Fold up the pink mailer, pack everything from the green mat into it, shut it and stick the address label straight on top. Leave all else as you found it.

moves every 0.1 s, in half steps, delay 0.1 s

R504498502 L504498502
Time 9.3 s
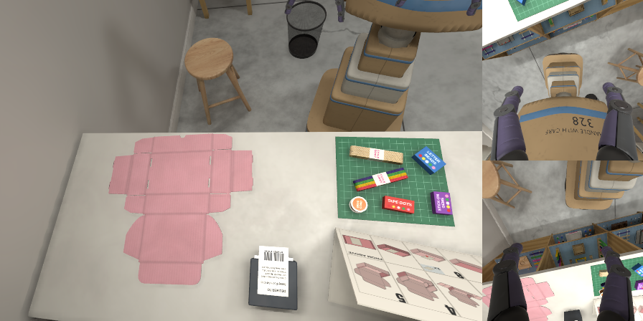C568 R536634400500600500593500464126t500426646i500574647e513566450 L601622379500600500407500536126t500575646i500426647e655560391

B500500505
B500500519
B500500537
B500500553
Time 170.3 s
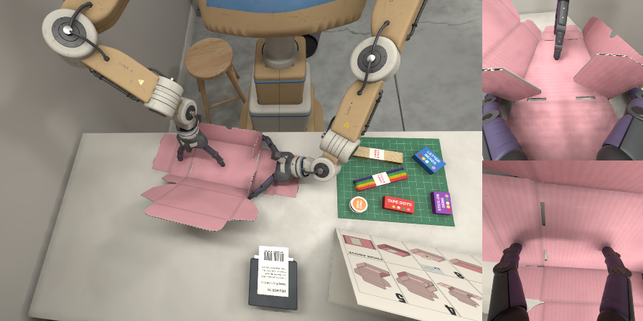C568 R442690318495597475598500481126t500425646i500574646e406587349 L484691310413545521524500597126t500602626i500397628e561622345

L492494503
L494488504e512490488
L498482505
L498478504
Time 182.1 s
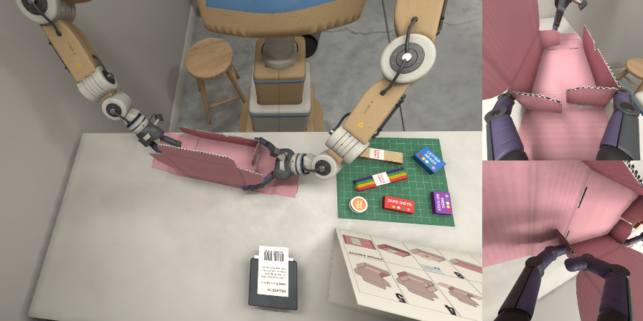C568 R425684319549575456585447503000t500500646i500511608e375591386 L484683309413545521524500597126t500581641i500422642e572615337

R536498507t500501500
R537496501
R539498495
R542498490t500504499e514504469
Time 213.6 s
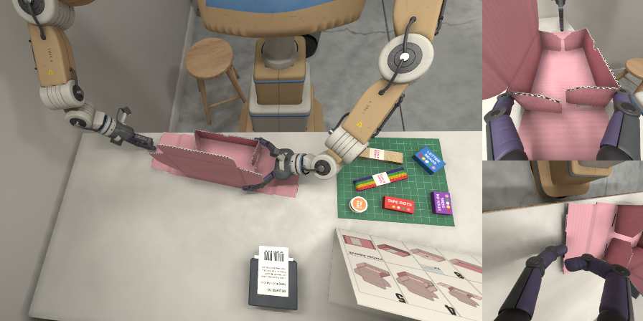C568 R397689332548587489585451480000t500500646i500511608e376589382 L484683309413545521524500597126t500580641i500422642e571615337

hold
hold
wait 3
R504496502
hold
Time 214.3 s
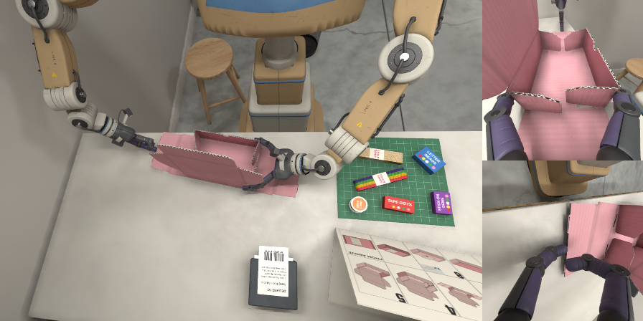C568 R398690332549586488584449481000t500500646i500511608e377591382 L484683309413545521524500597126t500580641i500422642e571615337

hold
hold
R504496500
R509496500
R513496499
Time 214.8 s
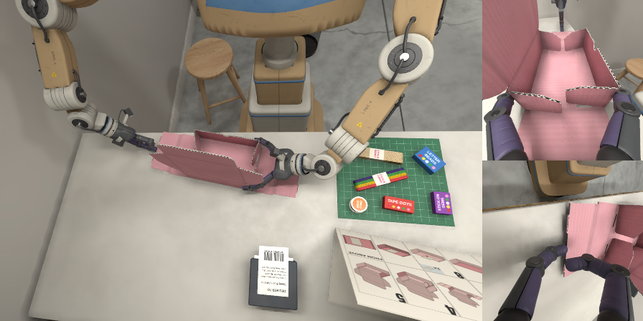C568 R398690332549586488584450481000t500500646i500511608e377591382 L484683309413545521524500597126t500580641i500422642e571615337

R515496500
R515492500
R515488500501500498500e501490494
R513484499t500505498
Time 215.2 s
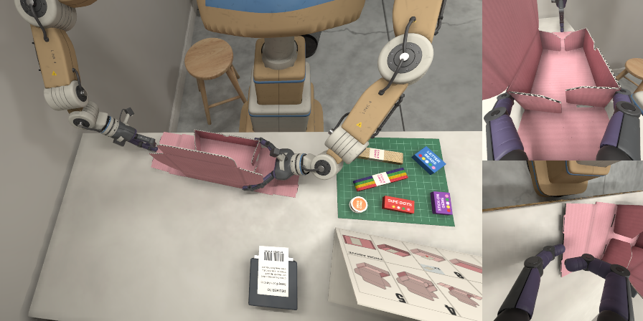C568 R399689332549587488584450480000t500496648i500511608e377590382 L484683309413545521524500597126t500580641i500422642e572615337

R515484500500498496500t500507497
R515484500498498495500
R515484500499500493500t500508497
R516484498499500493500t500509496
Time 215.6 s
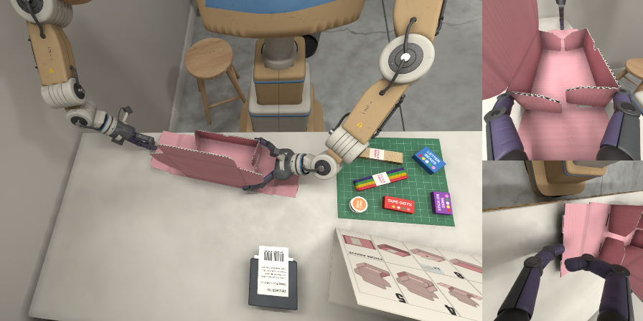C568 R400686332550586488583448480000t500496648i500511608e376588383 L484683309413545521524500597126t500580641i500422642e572615337

R519486497499498493500t500509496
R519488497499498493500t500509496
R520490498499498493500t500508497
R519490497499500493500t500507498
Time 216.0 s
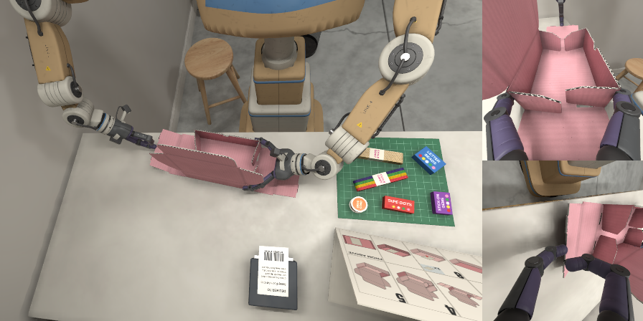C568 R401684331553584487581445481000t500502644i500511608e375587383 L484683309413545521524500597126t500580641i500422642e572615337

R519492497499500493500
R511490500499500493500t500501501
R509488500498500495500
R509488500498500495500
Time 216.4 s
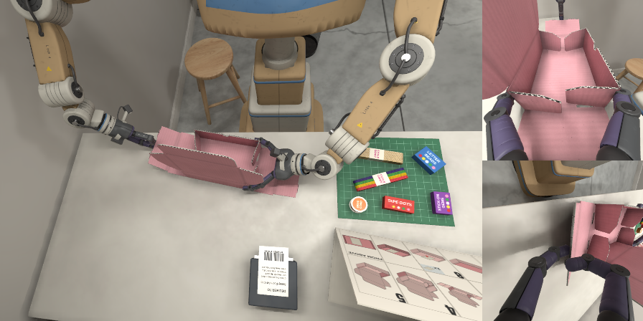C568 R404682331558581487579441481000t500505645i500511608e376588384 L484683309413545521524500597126t500580641i500422642e572615337

R511488500498500495500
R511488500498500495500t500501499
R513488499498500495500t500500499
R513490499499500493500
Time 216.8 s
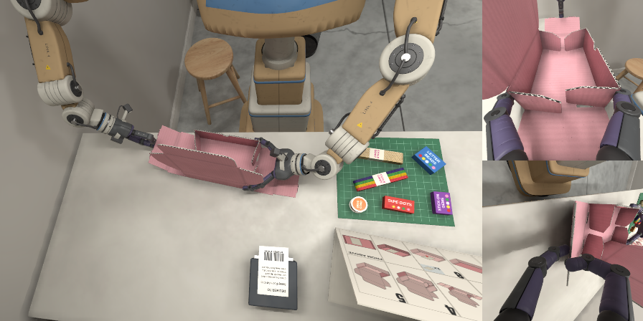C568 R405680330560578485576438482000t500504645i500511608e375588384 L484683309413545521524500597126t500580641i500422642e572615337

R516492498t500498501
R516494498499500497500t500497501
R517494496499500497500
R514496497t500499500
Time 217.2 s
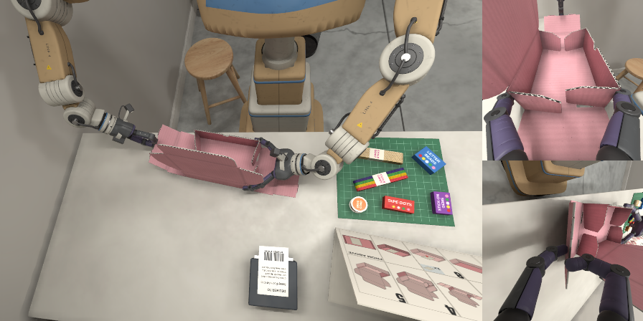C568 R408679330563576485574436482000t500500646i500511608e375588385 L484683309413545521524500597126t500580641i500422642e572615337

R513496499
hold
hold
hold
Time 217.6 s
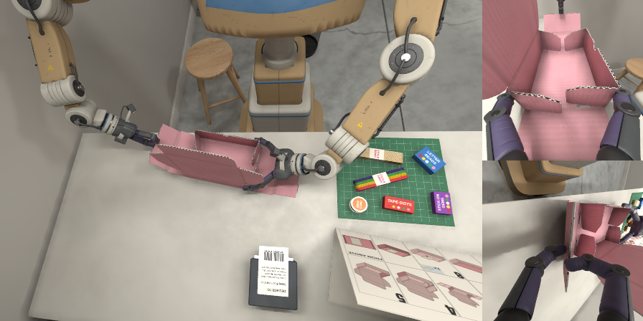C568 R409679329563576485574435482000t500499646i500511608e375588385 L484683309413545521524500597126t500580641i500422642e572615337

R506490501
R511482500t500502500
R516474498
R520470498
R524466495t500502499
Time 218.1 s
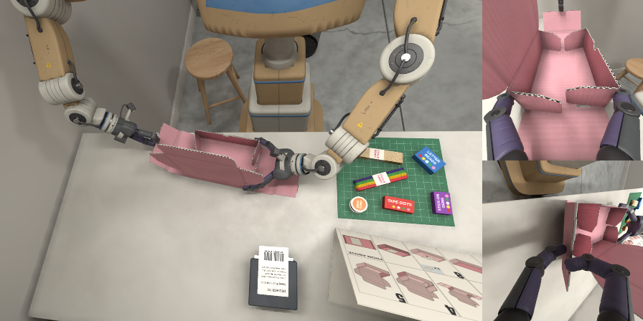C568 R411676329563576485574435482000t500499647i500511608e375587385 L484683309413545521524500597126t500580641i500422642e572615337

R526466496
R528468495
R530472496t500503498
R533474495
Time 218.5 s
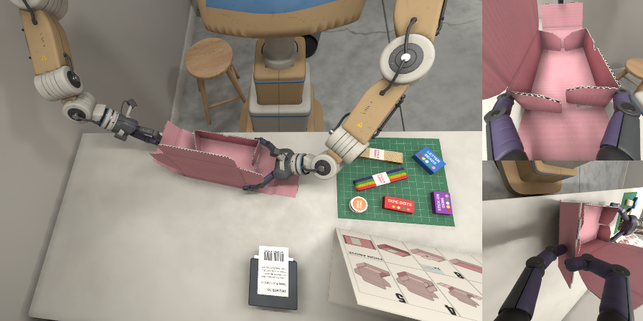C568 R416670328563576485574435482000t500499647i500511608e374585387 L484683309413545521524500597126t500580641i500422642e572615337

R534478493
R535480494
R537482494
R540484493
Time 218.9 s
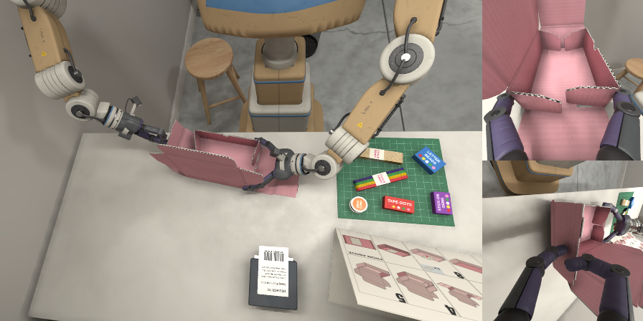C568 R422666326563576485574435482000t500501646i500511608e374584386 L484683309413545521524500597126t500580641i500422642e572615337

R540486493t500501500
R533488495
R526490496
R515494500t500501499
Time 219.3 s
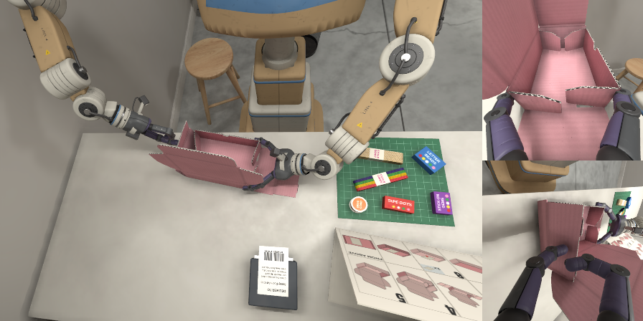C568 R429664324563576485574435482000t500500646i500511608e375583384 L484683309413545521524500597126t500580641i500422642e572615337

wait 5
Rt500500501
hold
hold
R489504504t500499500
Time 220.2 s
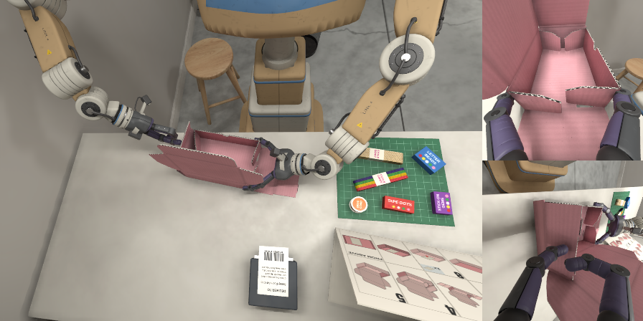C568 R431663324563576485574435482000t500501646i500511608e375583384 L484683309413545521524500597126t500580641i500422642e572615337

R473508508
R461514509
R459516508t500499500
R455520509
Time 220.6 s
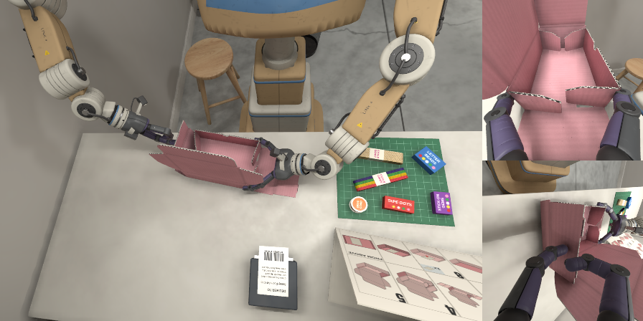C568 R426665325563576485574435482000t500500646i500511608e374584385 L484683309413545521524500597126t500580641i500422642e572615337

R454520510e501500498
R454524515
R458524517499500502500
R461520514502500510500
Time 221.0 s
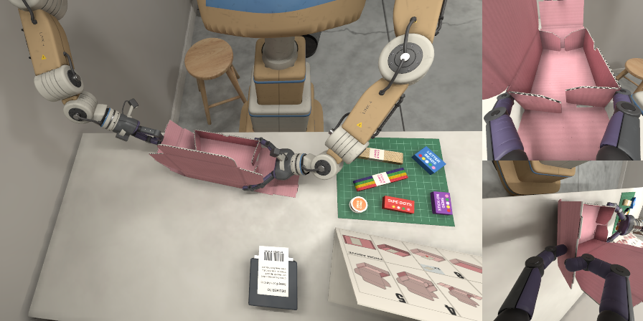C568 R416670327564576485574435483000t500499646i500511608e374584386 L484683309413545521524500597126t500580641i500422642e571615337

R462516512504500517500
R465508511504500521500
R465502511506500522500
R467500512505500524500
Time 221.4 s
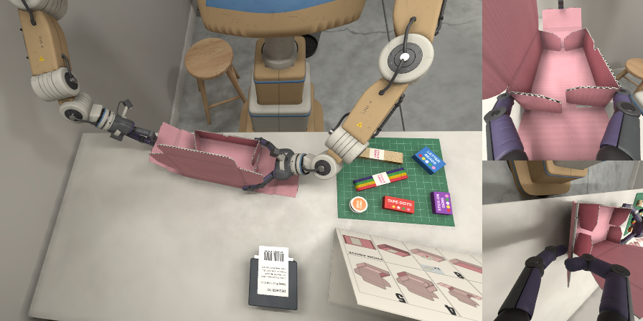C568 R408674330556581486579442481000t500500646i500511608e374584386 L484683309413545521524500597126t500580641i500422642e572615337

R469500511505500524500
R467500512507500523500
R462498512507500523500
R459496513506500522500
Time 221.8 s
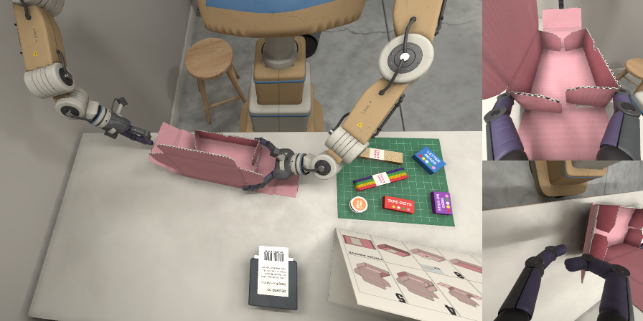C568 R401675332543590490587456479000t500500646i500511608e374582386 L484683309413545521524500597126t500580641i500422642e571615337

R462494512506500522500
R467494512505500519500
R474494509503498514500
R487496505501498507500
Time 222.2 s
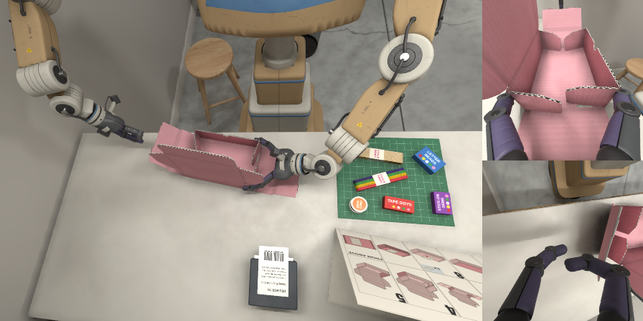C568 R392675334529595493593470478000t500500646i500511608e374580386 L484683309413545521524500597126t500580641i500422642e571615337

R497498503501500503500
hold
hold
R502496501
Rt500490504i500504511
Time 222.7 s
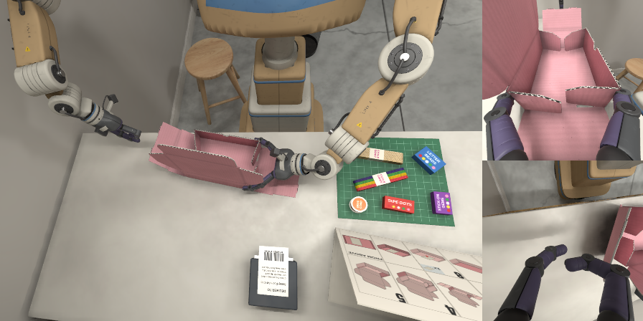C568 R390675334526596494594473478000t500500646i500511608e374580386 L484683309413545521524500597126t500580641i500422642e571615337

Rt500466508i500520531
Rt500445504i500546537
Rt500445498i500555525
Rt500459492i500539508
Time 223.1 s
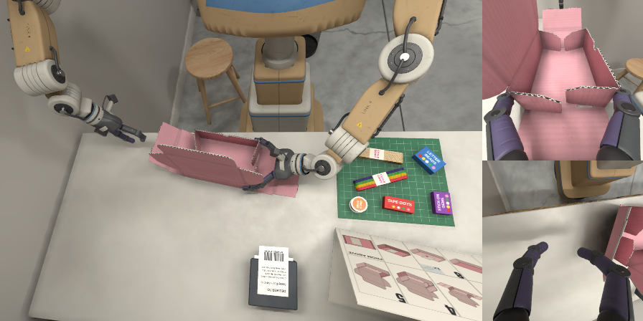C568 R390675334526596494594473478069t500456653i500542645e374580386 L484683309413545521524500597126t500580641i500422642e571615337

Ri500522499
hold
Ri500504499
Rt500505500i500494500
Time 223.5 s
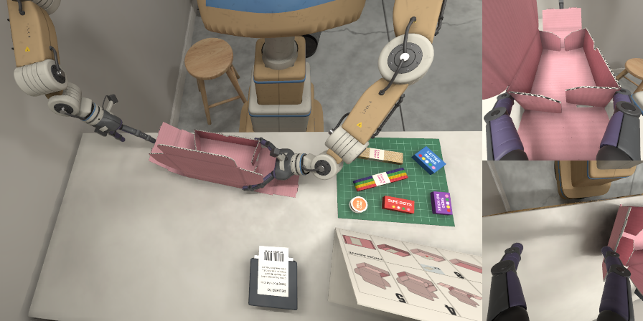C568 R390675334526596494594473478126t500426646i500574647e374580386 L484683309413545521524500597126t500580641i500422642e571615337

R507498499499500497500t500514500i500488500
R512498497498500495500i500489500
R522496494498500490500t500509499i500490499
R529496493497500486500t500505500i500490500
R534496493496500483500t500505500i500489500
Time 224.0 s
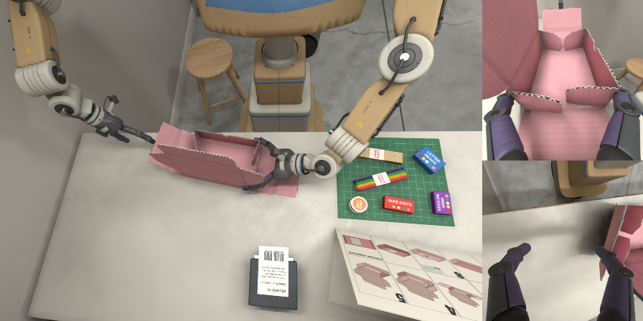C568 R392675333530595493593469479104t500440646i500560647e374580386 L484683309413545521524500597126t500580641i500422642e571615337

R535494494496500485500t500505500i500489500
R529494498497500488500t500506500i500489500
R520496498498500490500t500507500i500489500
R512498498t500508500i500488500
